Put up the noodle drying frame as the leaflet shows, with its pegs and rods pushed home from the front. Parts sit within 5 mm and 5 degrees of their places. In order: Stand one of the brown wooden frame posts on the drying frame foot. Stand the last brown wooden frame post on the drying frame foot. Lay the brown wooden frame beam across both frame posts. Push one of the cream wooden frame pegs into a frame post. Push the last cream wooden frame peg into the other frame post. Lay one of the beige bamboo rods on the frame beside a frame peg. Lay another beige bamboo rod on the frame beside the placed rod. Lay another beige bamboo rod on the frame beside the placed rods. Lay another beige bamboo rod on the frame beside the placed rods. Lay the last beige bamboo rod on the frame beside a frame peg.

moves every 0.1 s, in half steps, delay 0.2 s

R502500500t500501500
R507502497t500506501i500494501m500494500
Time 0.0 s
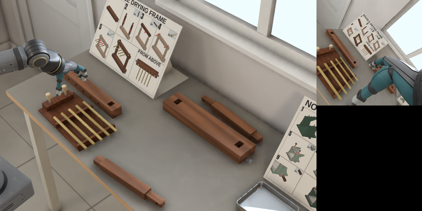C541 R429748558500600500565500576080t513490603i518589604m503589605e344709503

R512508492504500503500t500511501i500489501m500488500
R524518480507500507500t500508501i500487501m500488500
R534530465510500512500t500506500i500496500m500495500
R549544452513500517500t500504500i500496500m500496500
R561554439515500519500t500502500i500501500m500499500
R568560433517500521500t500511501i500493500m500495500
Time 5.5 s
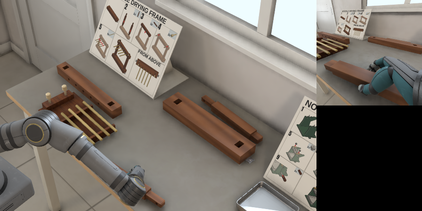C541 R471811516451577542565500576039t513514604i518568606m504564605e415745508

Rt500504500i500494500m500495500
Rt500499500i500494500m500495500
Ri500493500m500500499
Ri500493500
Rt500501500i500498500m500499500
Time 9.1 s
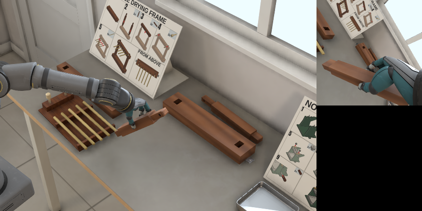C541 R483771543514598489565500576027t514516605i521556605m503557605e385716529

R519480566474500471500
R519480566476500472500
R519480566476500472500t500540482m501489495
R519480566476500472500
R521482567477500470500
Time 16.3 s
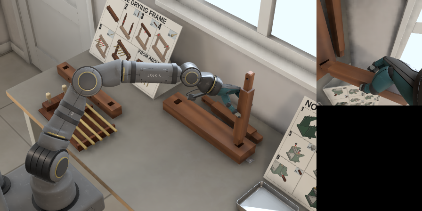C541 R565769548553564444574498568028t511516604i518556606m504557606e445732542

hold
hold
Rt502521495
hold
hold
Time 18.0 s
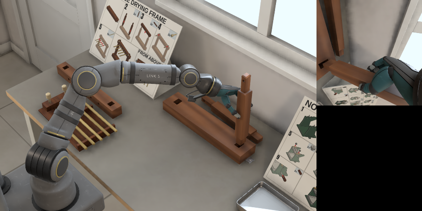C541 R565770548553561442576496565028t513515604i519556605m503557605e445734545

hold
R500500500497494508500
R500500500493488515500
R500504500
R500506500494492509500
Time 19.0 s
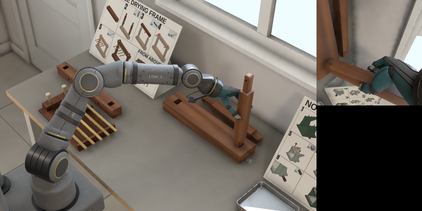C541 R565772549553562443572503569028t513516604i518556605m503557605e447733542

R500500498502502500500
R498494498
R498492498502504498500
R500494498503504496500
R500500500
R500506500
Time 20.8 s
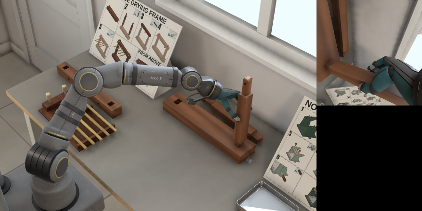C541 R565774548553563443574500568028t514515604i518556605m503557605e446733543

R498514500
R498514500
R500514500
R500514498
R502514498
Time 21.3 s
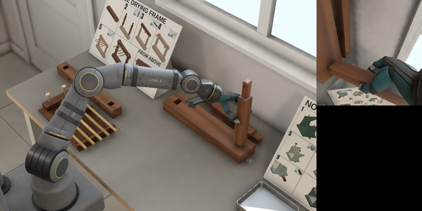C541 R565777548553563443573500568028t513516604i517557606m504557605e446734544

R500514498
R500514500
R500512500
R500510500
hold
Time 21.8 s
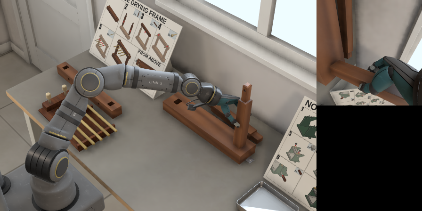C541 R565780548553563443573500568028t512516604i517557606m504557605e446735544

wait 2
Rt501511498i500494498m500496498
R502502498t501500500i501500500m500499500
Rt500499500i500501500m500501500
R502500498t500499500i500502500m500502500
Rt500499500m500502500
Rt500498500i500503500m500503500
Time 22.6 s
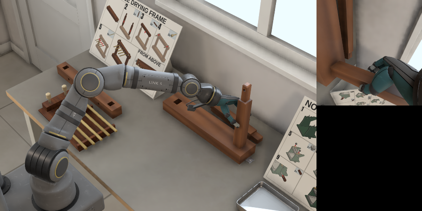C541 R565780548553563443573500568032t511514604i517558606m503558605e447735545

Rt501492500i500510500m500509500
Rt501491500i501513500m500512500
Rt501494500
R500498498t501499500
hold
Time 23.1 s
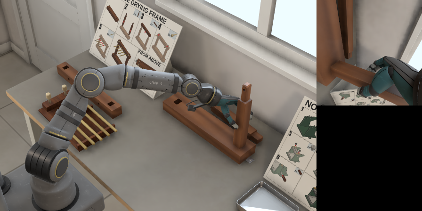C541 R565780548553563443573500568052t512505604i517571606m503570605e447735544

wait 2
R497498504
R490498510
R482494519
R475492526
R470490535
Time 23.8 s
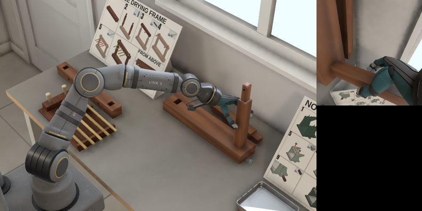C541 R565780549553563443573500568053t513506604i517572606m503572605e445735545

R467492541502500502500
R471494548506500503500
R479498551510500504500
R492502556515500507500
R504508560521502510500
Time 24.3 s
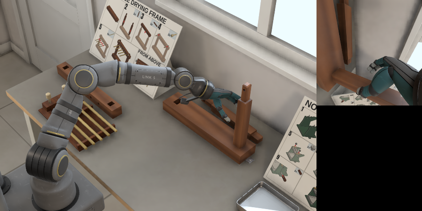C541 R559778557552564444573499568053t513506604i517572606m503572605e441735548

R516514562527502511500
R524518563531502511500
R526520561532502512500
R526522559530502513500
R521526554529502511500
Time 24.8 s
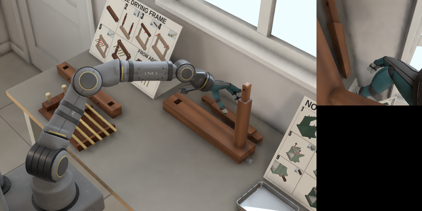C541 R560781570547575455574493566053t513506604i517572606m503572605e447739548

R516530547527502511500
R510538538525500508500
R505544527521500508500i500499500
R501550518519500507500
R496552513517500507500
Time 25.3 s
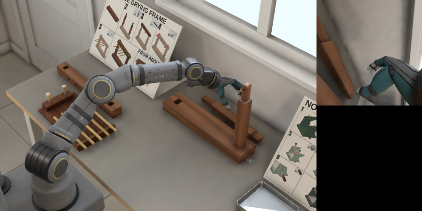C541 R564787580541586469576487563053t513506604i517572606m503572605e454745546

R496550510515502507500
R494544509513500504500e501510506
R497534508510500504500
R497524506
hold
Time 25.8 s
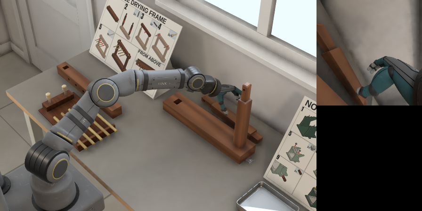C541 R563798583537591479577483561053t513506604i517572606m503572605e455747547

R500506500502500500500
hold
hold
hold
R502502500
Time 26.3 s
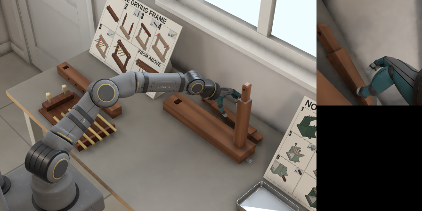C541 R563800584536591481577482561053t513506604i517572606m503572605e455748547

R502506500
R502514500
R504520499
R505524497
R507528497
R506530499
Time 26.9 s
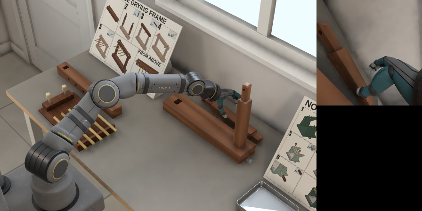C541 R563802584536591481577482561053t513506604i517572606m503572605e456749547

R506532499
R506530499
R504526501
R502520500
R502514500
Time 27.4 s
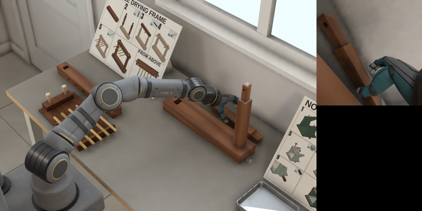C541 R564808584536591481577482561053t513506604i517572606m503572605e458753547

hold
hold
hold
hold
Rt500505500i500496500m500495500
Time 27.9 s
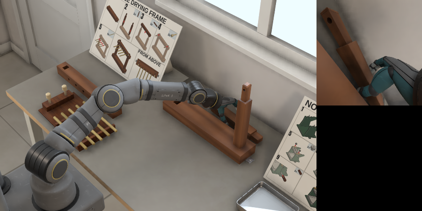C541 R565811584536591481577482561053t513506604i517572606m503572605e458754547

hold
Rt500505500i500496500m500495500
Rt500505500i500495500m500495500
Ri500495500m500495500
Rt500504500i500495500m500495500
Rt500504500i500494500m500495500
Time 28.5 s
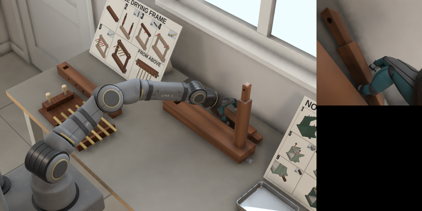C541 R565811584536591481577482561039t513513605i517565606m503564605e458754547

Rt500499500i500494500m500495500
Ri500494500m500495500
Ri500493500m500500499
Rt500501500i500497500m500499500
Rt500510499i500496498m500498499
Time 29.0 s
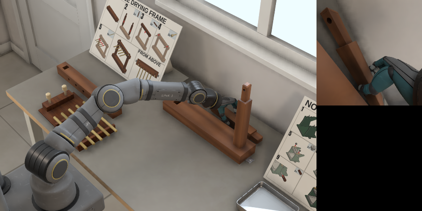C541 R565811584536591481577482561033t513512605i517557606m503559605e458754547

Rt501518497i500492497m500495499
Rt501522495i500488496m500493498
hold
Ri499487496m500492498
Rt502520496
R500496500
R500490498
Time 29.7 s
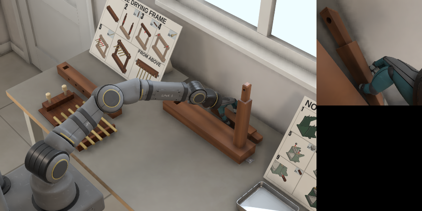C541 R565811584536591481577482561029t513515604i517556605m503558605e458754547

R500482498
R498474500
R498462500502500502500
R494454501505500505500
R491444503509500510500
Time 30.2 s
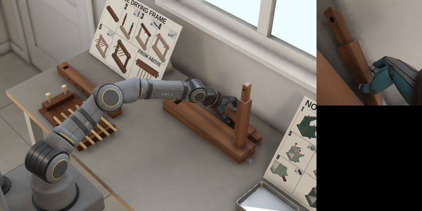C541 R564807584536591481577482561029t514515605i517556605m503557605e458752547

R485438506514500513500
R478430508519500518500
R474424510525498521500
R472422509527498523500t500520495
R472422509528498525500
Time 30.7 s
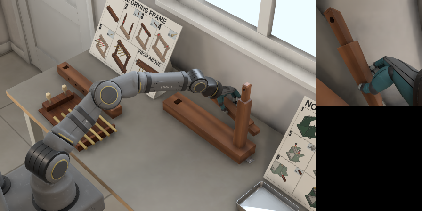C541 R561795586528596490579483559029t514515605i517556605m503557605e457745543

R470426509528498525500
R468432511528498525500
R466442510528498525500
R466454510528498525500
R464464510528500525500
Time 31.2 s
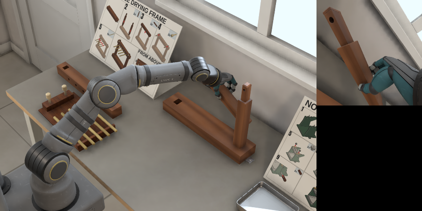C541 R554781589511599510580485557029t513515605i517556605m503557605e457737537

R462470510528500525500
R462472510528498523500
R462472510528498523500
R461472512528498525500
R461472514528498525500
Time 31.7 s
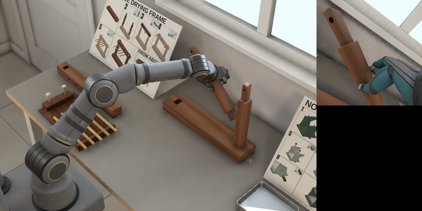C541 R546775591495595529582488555029t513515605i517556605m503557605e456732532

R459472513528498525500
R460472511528498525500
R460472511528498525500
R461474512528498525500
R463474512528498525500
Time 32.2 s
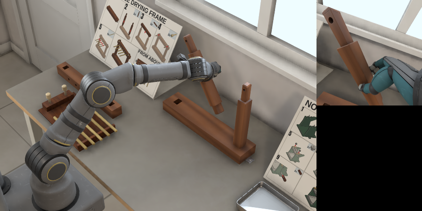C541 R537769595478585547584491554029t513515605i517556605m503557605e454728528

R463474512528498525500e490486490
R461474512528498525500
R461476512528498523500
R461480512527498523500
R462488510527500523500
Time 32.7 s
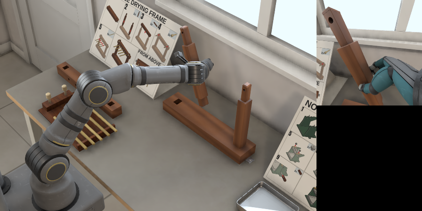C541 R529764598464569563584495554029t513515604i517556605m503557605e453725526

R464498508525500522500
R466508508523500520500
R468518509521498520500
R470524509521498518500
R472526507519498518500
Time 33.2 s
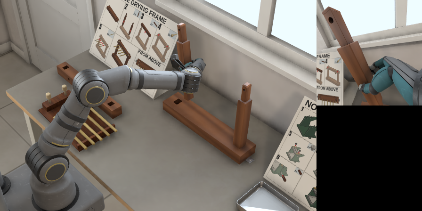C541 R522763600455552573585498553029t512515604i517556605m503557605e451722523

R477524506516498515500
R483520505512498510500
R489514502509500508500
R494508501
hold
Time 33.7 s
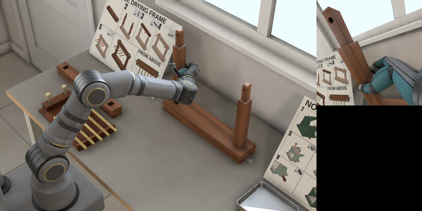C541 R517768602450539577584500554029t512515604i517556605m503557605e452723523

R498500500
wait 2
R500502500500498500500
R502504500500496498500
R502508500500494498500
R502512500501492496500
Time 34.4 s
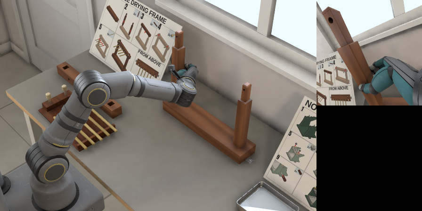C541 R516768602450538578584500554029t512515604i517556605m503557605e452723523

R502512500
R500510500500494498500
hold
hold
hold
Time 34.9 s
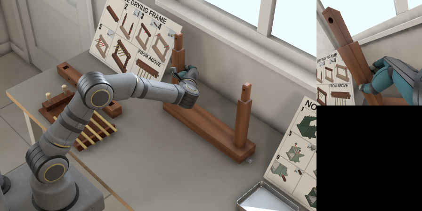C541 R517771602447539576581498558029t512515604i517556605m503557605e454725524

hold
R502500498498500498500
R504502499
R504504501
R502508500
R502512500
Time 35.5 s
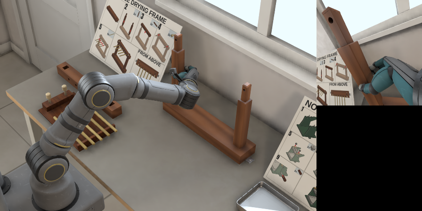C541 R517771602447540575581498559029t512515604i517556605m503557605e455725524

R500512500
R502510500
hold
Rt500520495i501488497m501492497
hold
